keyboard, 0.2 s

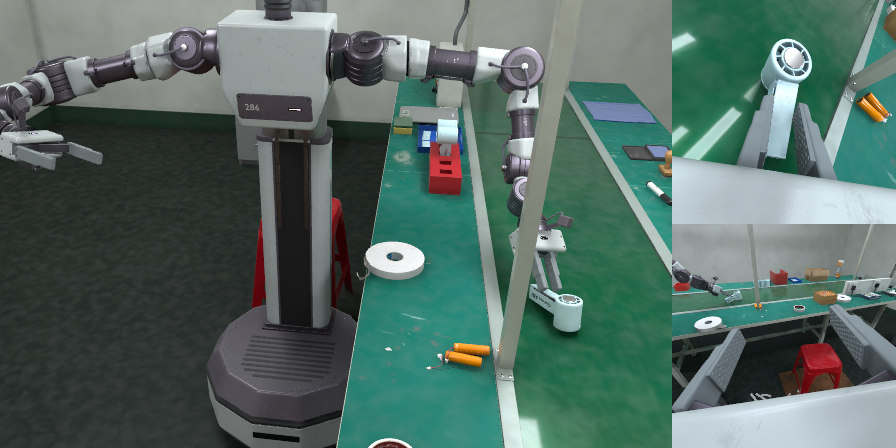R -504 492 1142, 88 7 -47, -44 -27 -86, 104. L 455 762 1100, 11 55 -83, -94 -22 -27, 24. Camera 1562, 0 48 88, 100 -1 0

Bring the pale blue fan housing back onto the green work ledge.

R> w1 L> a7 w22 i3 q1 l5 x24
